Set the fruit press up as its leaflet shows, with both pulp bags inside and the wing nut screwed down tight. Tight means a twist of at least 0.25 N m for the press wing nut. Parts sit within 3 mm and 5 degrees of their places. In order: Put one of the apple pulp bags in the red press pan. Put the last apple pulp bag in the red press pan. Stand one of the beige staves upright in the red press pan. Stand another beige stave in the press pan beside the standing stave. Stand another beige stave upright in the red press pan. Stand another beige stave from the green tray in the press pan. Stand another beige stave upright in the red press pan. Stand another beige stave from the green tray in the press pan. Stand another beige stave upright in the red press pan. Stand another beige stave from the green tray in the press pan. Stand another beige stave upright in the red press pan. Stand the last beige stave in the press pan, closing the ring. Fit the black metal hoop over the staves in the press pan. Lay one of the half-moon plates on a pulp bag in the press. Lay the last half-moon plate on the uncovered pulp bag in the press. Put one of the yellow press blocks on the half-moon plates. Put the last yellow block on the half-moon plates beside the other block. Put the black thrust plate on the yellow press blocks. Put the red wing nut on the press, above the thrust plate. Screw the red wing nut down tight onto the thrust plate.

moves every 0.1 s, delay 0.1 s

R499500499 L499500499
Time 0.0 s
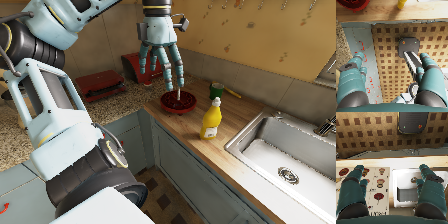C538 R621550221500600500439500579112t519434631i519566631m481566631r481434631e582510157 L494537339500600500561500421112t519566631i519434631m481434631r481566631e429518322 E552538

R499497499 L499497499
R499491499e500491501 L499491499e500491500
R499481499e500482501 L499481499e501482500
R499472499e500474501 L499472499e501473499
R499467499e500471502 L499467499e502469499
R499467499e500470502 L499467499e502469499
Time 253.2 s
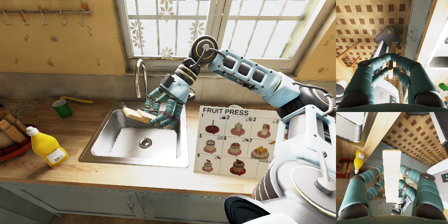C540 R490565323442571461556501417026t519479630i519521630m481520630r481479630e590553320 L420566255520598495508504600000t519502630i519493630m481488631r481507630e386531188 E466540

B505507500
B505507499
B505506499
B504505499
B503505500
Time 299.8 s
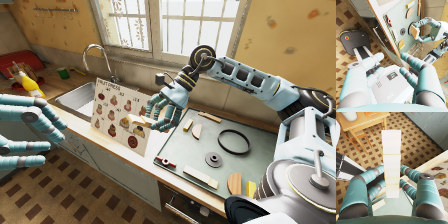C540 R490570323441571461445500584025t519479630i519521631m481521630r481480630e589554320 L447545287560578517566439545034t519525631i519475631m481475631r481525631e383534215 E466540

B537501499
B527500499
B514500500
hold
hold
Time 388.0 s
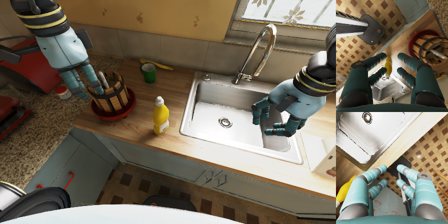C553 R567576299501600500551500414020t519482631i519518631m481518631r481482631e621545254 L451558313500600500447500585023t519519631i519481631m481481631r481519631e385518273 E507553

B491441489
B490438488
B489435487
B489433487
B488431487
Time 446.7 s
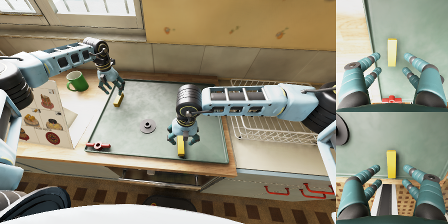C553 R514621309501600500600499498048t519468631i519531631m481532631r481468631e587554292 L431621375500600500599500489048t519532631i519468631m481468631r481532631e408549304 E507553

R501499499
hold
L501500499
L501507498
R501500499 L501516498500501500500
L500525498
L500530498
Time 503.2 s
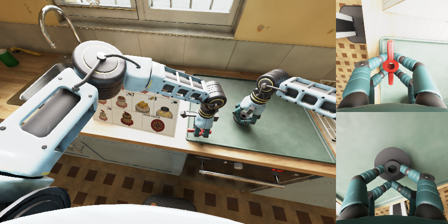C554 R584626336500600500579500439026t519480630i519522631m481504625r481494625e615552267 L532627321500600500509500600006t519508630i519487631m481487632r481508631e462541308 E507553

R476426455500481500500i500461479 L430449465500473500500
R475426453499480500500e511478476 L427449463499472500500e430451486
R476426453499480500500e508479479 L426450464499471500500
R476427453499479500500e505479483 L425449469498471501500
R476427453499479500500 L424448476498470501500
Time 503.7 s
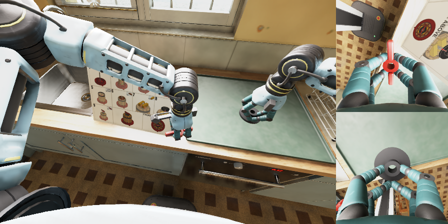C553 R576598320500600501591501459025t519480630i519522631m481504625r481494626e621544257 L507607309501600502474499597005t519508630i519487631m481487632r481508631e436521306 E507553

R476429454499480499500 L424446487498470501500
R477434457499481499500 L424445499499470501500
R481444464499484499500 L425445509499471501500
R486458472498488500500 L426445515499471501500
R491473482498492500500 L429447518499472501500
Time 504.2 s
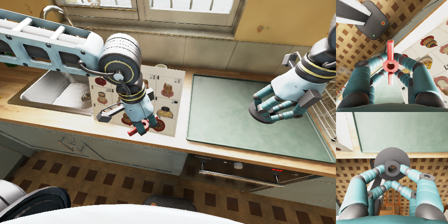C553 R568571304500600502599500485025t519480630i519522631m481504625r481494626e622537253 L478586306501600501438500578005t519508630i519487631m481487632r481508631e404514289 E507553

R495485490 L433450518499474501500e459517460
L444458515499478501500
L457468510499483501500
L473479506499489502500
L485488502
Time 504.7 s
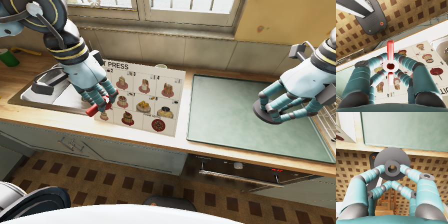C553 R566565299500600500600500492025t519480630i519522631m481504625r481494626e622535253 L453568312502600501416501554005t519508630i519487631m481487632r481508631e387522273 E507553

L494494500500497501500i500537475r500467476
hold
hold
hold
hold
hold
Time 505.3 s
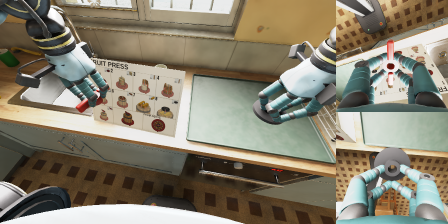C553 R566565299500600500600500492025t519480630i519522631m481504625r481494626e622535253 L449565313501600500413501549005t519508630i519487631m481487632r481508631e385523272 E507553

R501499498501500500500
L501499498
hold
hold
hold
hold
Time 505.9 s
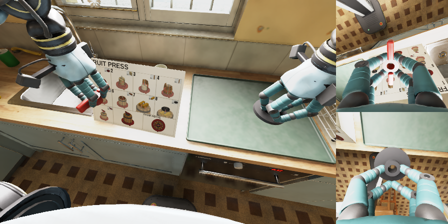C553 R566565299500600500600500492025t519480630i519522631m481504625r481494626e622535253 L450565313501600500413501549005t519508630i519487631m481487632r481508631e385522272 E507553

B500501500
B500503500
B501507500
B502511501
L497499500500500500500 B502515501
B502518501
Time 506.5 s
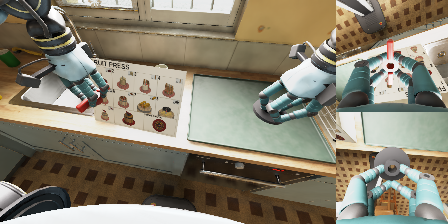C553 R566565299500600500600500492025t519480630i519522631m481504625r481494626e621535253 L449565313500600500413500549005t519508630i519487631m481487632r481508631e385522272 E507553

B503522501
B503525501
L499499498 B503529501
B504532502
B505536502
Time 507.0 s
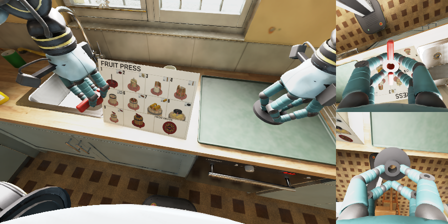C553 R566565299500600500600500492025t519480630i519522631m481504625r481494626e621535253 L449565313500600500413500549005t519508630i519487631m481487632r481508631e385522272 E507553

B505539502
B505542502
B505545502
B506548502
Lt499479488i500538474r500467477 B506551502
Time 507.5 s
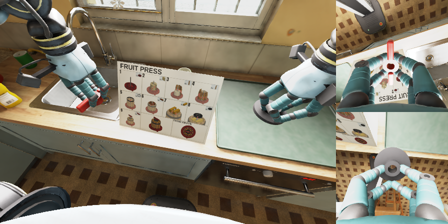C553 R566565299500600500600500492025t519480630i519522631m481504625r481494626e622535253 L450565313500600500413500549005t519508630i519487631m481487632r481508631e385522272 E507553

B507553503
B507556503
B507558503
B507561503
B508563503
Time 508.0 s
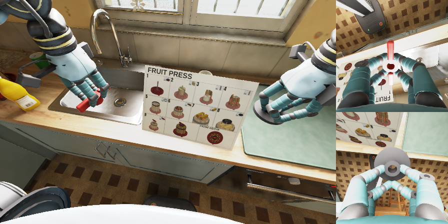C553 R566565299500600500600500492025t519480630i519522631m481504625r481494626e622535253 L450565313500600500413500549005t519508630i519487631m481487632r481508631e385522272 E507553

B508565503
Rt500524490i501461478 B508566503
B508567503
B509569503
B509570504
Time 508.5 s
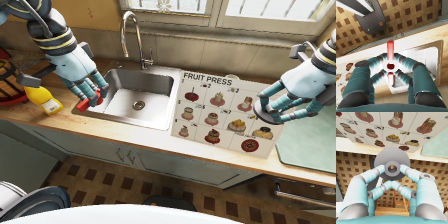C553 R566565299500600500600500492025t519480630i519522631m481504625r481494626e622535253 L450565313501600500413500549005t519508630i519487631m481487632r481508631e385522272 E507553

B508572504
B508572504
B509573503
B509573503
B509574503
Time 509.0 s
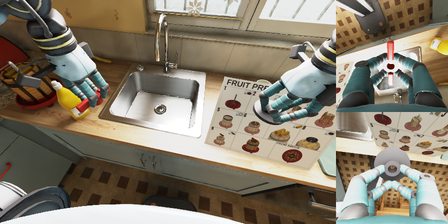C553 R566565299500600500600500492025t519480630i519522631m481504625r481494626e622535253 L450565313501600500413500549005t519508630i519487631m481487632r481508631e386522272 E507553

B509574504
B509573504
B509573504
B509573503
B509572503
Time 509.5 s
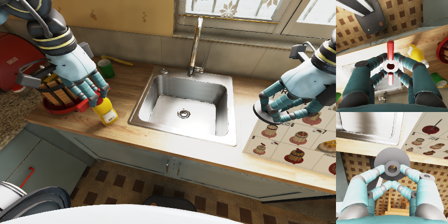C553 R566565299500600500600500492025t519480630i519522631m481504625r481494626e622535253 L450566313501600500413500549005t519508630i519487631m481487632r481508631e386522272 E507553

B509571503
B508570504
B508568504
Lt500479488i500538473m500538474r500468478 B508567503
B508566503
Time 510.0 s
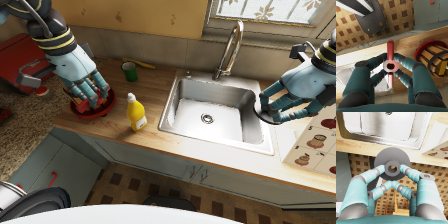C553 R566565299500600500600500492025t519480630i519522631m481504625r481494626e619535254 L450566313501600500413500549005t519508630i519487631m481487632r481508631e382522273 E507553

B508564503
B508561503
B507559503
B507557503
B507555503
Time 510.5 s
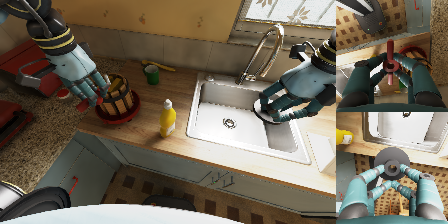C553 R566565299500600500600500492025t519480630i519522631m481504625r481494626e622535253 L450566313501600500413501549005t519508630i519487631m481487632r481509631e386522272 E507553

B507553502
B506550502
B505547502
B505543502
B505540502
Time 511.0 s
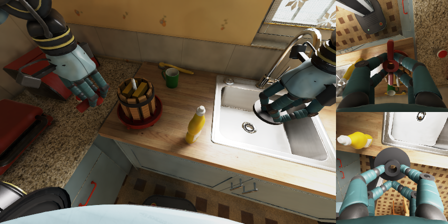C553 R566565299500600500600500492025t519480630i519522631m481504625r481494626e622535253 L450566313501600500413501549005t519508630i519487631m481487632r481509631e386522272 E507553

B505538502
B504535502
B504531502
B503527501
B503524501
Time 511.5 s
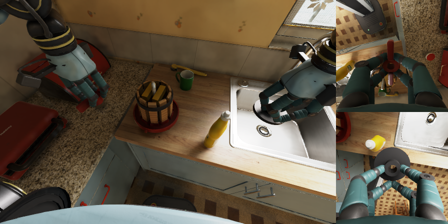C553 R566565299500600500600500492025t519480630i519522631m481504625r481494626e622535253 L450566313501600500413501549005t519508630i519487631m481487632r481509631e386522272 E507553

B503520501
B502516501
B501513500
B501509500
B501505500
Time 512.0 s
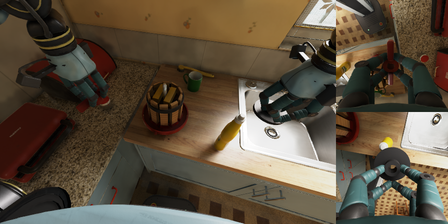C553 R566565299500600500600500492025t519480630i519522631m481504625r481494626e622535253 L450566313501600500413501549005t519508630i519487631m481487632r481509631e386522272 E507553

hold
hold
hold
hold
hold
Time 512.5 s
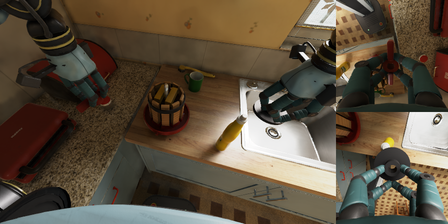C553 R566565299500600500600500492025t519480630i519522631m481504625r481494626e622535253 L450565313500600500413500549005t519508630i519487631m481487632r481509631e385522272 E507553

R492499503
R483499509500498500500
R467501520500496500500
R452502530501495499500
R438504539501494499500
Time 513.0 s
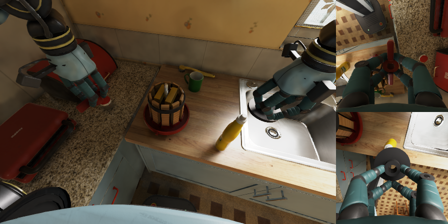C553 R562565302500600500600500493025t519480630i519522631m481504625r481494626e619533258 L450565313500600500413500549005t519508630i519487631m481487632r481509631e385522272 E507553

R429505544501493499500e447483561
R424505546501492500500e438487560
R422505547502492500500e432489554
R422505547502492500500e426493548
R423505547502492500500e421496541
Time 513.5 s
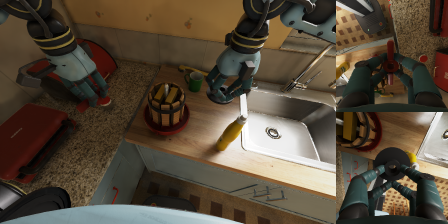C554 R536568319502600499600498503025t519480630i519522631m481504625r481494626e599528281 L450566313500600500413500549005t519508630i519487631m481487632r481509631e386522272 E507553

R423505547502492500500e416500533
R426506546502492500500e413505525
R436511539502493501500e422508516
R451516530502495501500 Lt499479489i500539472r500468479
R470520518503497501500
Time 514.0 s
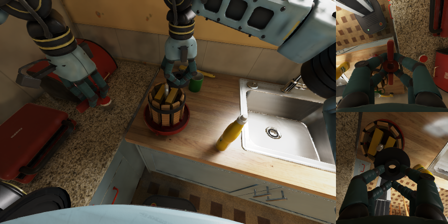C554 R506571338503600499599497513025t519480630i519522631m481504625r481494626e566528294 L450566313500600500413500549005t519508630i519487631m481487632r481509631e386522272 E507553

R487521508
R497515502
R501508499
hold
hold
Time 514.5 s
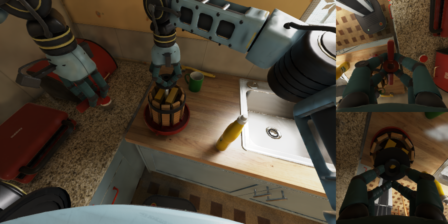C554 R498578343502600500599498516025t519480630i519522631m481504625r481494626e558531296 L450565313500600500413500549005t519509630i519487631m481487632r481509631e386522272 E507553

hold
hold
hold
hold
Ri501461478
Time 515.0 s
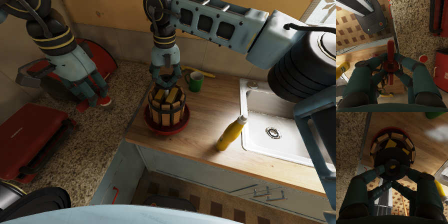C554 R498578343502600501599498516025t519480630i519522631m481504625r481494626e558531296 L450565313501600500413500549005t519509630i519487631m481487632r481509631e386522272 E507553

hold
R502498498
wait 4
Rt500524489i500462479
R502500498
R503503498
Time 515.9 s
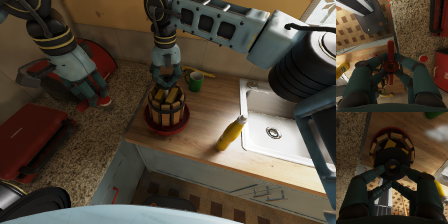C554 R499578343502600501599498516025t519480630i519522631m481504625r481494626e558531296 L450565313501600500413500549005t519509630i519487631m481487632r481509631e386522272 E507553

R503505498
R503506498
R502505498
R501505498
R501506498
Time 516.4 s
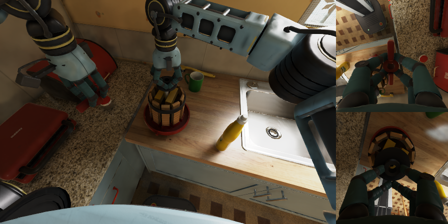C554 R499581343502600501599498516025t519480630i519522631m481504625r481494626e559532296 L450565313501600500413500549005t519509630i519487631m481487632r481509631e386522272 E507553

R501506498
R501506498
R501506498
R501506498
R502506498
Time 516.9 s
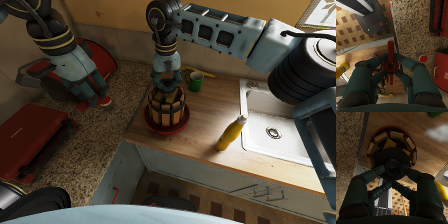C554 R499584343502600501599498516025t519480630i519522631m481504625r481494626e559534296 L450565313501600500413500549005t519509630i519487631m481487632r481509631e386522272 E507553

R502506498
R501506498
R501506498
R501506498 Lt500479488r500469480
R501506498
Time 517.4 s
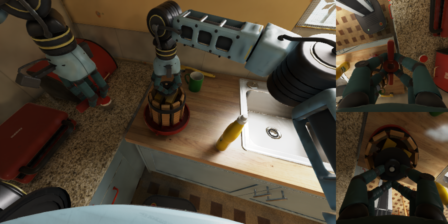C554 R499587343502600501599498516025t519480630i519522631m481504625r481494626e560535297 L450565313501600500413500549005t519509630i519487631m481487632r481509631e386522272 E507553

R501506498
R501506498
R501506498
R501505498
R501505498
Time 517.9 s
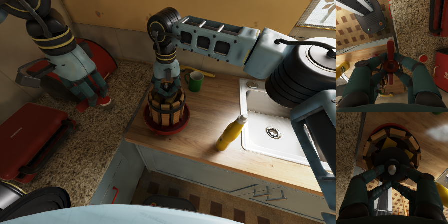C554 R499590343502600501599498516025t519480630i519522631m481504625r481494626e560537297 L450565313501600500413500549005t519509630i519487631m481487632r481509631e386522272 E507553

R501506498
R501506498
hold
hold
R502501498500500501500
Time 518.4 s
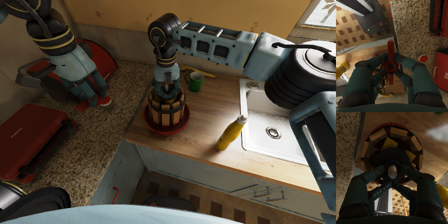C553 R499593343502600501599498516025t519480630i519522631m481504625r481494626e560538297 L450565313501600500413500549005t519509630i519487631m481487632r481509631e386522272 E507553

hold
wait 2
R501502499t500514495i500477491m500489494r500511494
R501501499t500501500i500498500m500499500r500501500
Rt500498500i500502500m500502500r500498500
R501499498t500496500i500504500m500504500r500496500 L502499500
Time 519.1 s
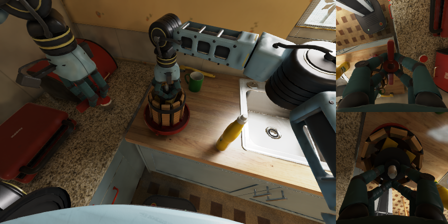C553 R499593344501600501599499516026t519480630i519522631m481505625r481493626e561538298 L450565313501600500413500549005t519509630i519487631m481487632r481509631e386522272 E507553

R501492498t500492500i500508500m500513502r500487502 L507499503
R503481498t500490501i500509500m500517504r500484504 L514500508500499500500
R509465494t500495501i500505500m500517504r500485504 L528502518500498500500
R519454488i500501500m500512503r500489503 L542503527500496500500
R539456475t500501500i500498500m500508502 L556505537500496499500
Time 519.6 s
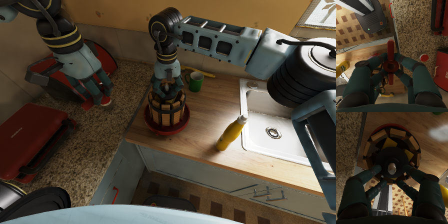C553 R500588343501600501599499516045t519470631i519531631m481521629r481479629e562536297 L453566316501600500412501548005t519509630i519487631m481487632r481509631e389519275 E507553

R557465463t500501500r500496501 L565506543501495499500
R572473454499500500500 L569507546501495499500
R579477449r500498500 L571507547501494499500e571489541
R581478447498500500500 L570507546501495499500
R580479446 L566508544502495498500
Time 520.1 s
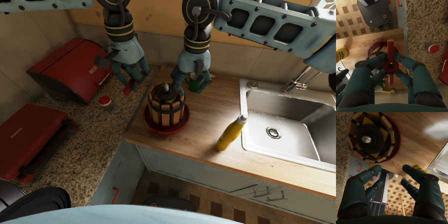C554 R520574330500600502599499516042t519471631i519529631m481528631r481472631e585529290 L476569333500600499409501542005t519509630i519487631m481487632r481509631e412511291 E507553

R579479446m500501500 L555513537502496498500
R578479447e562507440 L541519527502497498500
R576480449e554508436 L524522516
R570481452 L511522507
R555485460 L503515502
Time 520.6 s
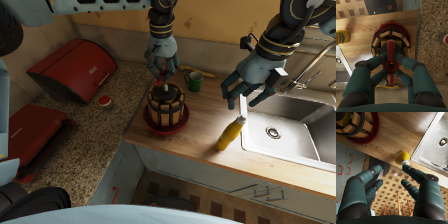C554 R551566310499600502599500516042t519471631i519529631m481529631r481471631e612531268 L496575347501600499407501537005t519509630i519487631m481487632r481509631e433514302 E507553

R539489470498500499500
R522494483
R511497492
hold
R500499498499500500500
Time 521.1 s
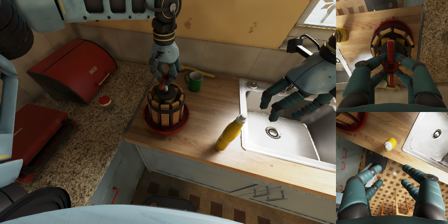C553 R567562300500600501599500516042t519471631i519529631m481529631r481471631e621535253 L498579348502600500407502537005t519509630i519487631m481487632r481509631e434516303 E507553

hold
hold
hold
hold
hold
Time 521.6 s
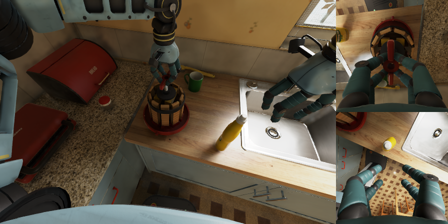C553 R568562299500600500599500516042t519471631i519529631m481529631r481471631e622535253 L498579348502600500407502537005t519509630i519487631m481487632r481509631e434516303 E507553

R497499500 L498499499
hold
hold
hold
L498498498500499500500
hold
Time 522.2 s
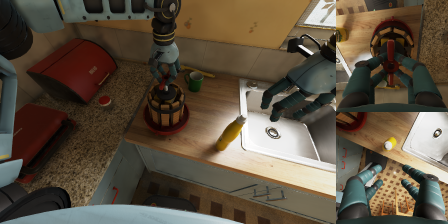C553 R567562300500600500599500516042t519471631i519529631m481529631r481471631e621534253 L497579348502600500407502537005t519509630i519487631m481487632r481509631e434516303 E507553

hold
L499499499t500477486i500536476m500537475r500465475
L498500499500500498500
L497502499499500497500
L497504499
